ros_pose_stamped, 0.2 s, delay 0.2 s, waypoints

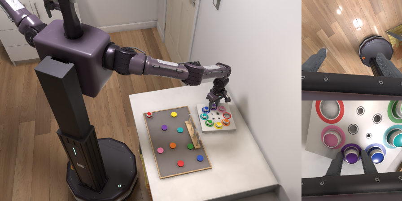R 396 -627 42, 0 0 -100, -81 59 0, 39. L 437 421 343, 0 0 -100, 0 -100 0, 110. Base. Camera -688 -643 1302, 59 23 -77, 38 -92 2
right_pose: {position: {x: 0.3965, y: -0.6270, z: 0.0417}, orientation: {x: 0.454, y: -0.891, z: -0.001, w: 0.001}}
right_gripper: {position: 0.0387}
left_pose: {position: {x: 0.4365, y: 0.4211, z: 0.3425}, orientation: {x: 1.000, y: 0.000, z: -0.001, w: 0.000}}
left_gripper: {position: 0.1100}
base: {forward: 0.0000, left: 0.0000, turn_left: 0.000}

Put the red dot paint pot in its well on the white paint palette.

right_pose: {position: {x: 0.3862, y: -0.6108, z: 0.0870}, orientation: {x: 0.454, y: -0.891, z: 0.000, w: 0.001}}
right_gripper: {position: 0.0457}
left_pose: {position: {x: 0.4365, y: 0.4216, z: 0.3423}, orientation: {x: 1.000, y: 0.000, z: 0.000, w: 0.000}}
base: {forward: 0.0004, left: 0.0000, turn_left: 0.001}
